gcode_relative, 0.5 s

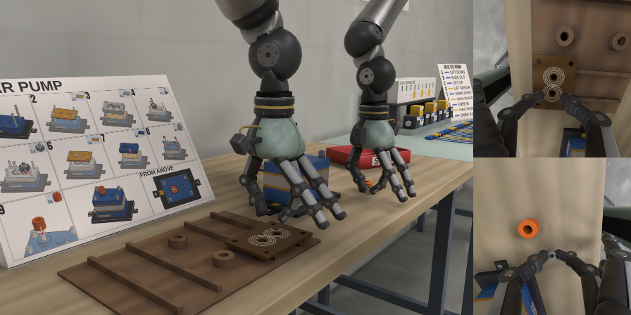R 339 -113 29, 0 0 -100, -100 8 0, 7, tips 0 -14 144, 23 83 143, 0 11 146, -23 86 142. L 343 229 66, 0 0 -100, 100 -1 0, 23, tips 0 21 145, 23 -103 129, 0 -20 146, -23 -103 129. Base. Camera -32 737 287, 65 -73 -21, -75 -66 -1

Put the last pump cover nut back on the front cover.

T1 G91 G1 X1.3 Y0.1 Z81.0 A0.2 B-0.1 C2.0 S0.0
T1 M100 (index) 0.0 -1.7 0.0
T2 G91 G1 X0.0 Y0.0 Z0.0 A0.0 B0.0 C0.0 S23.2
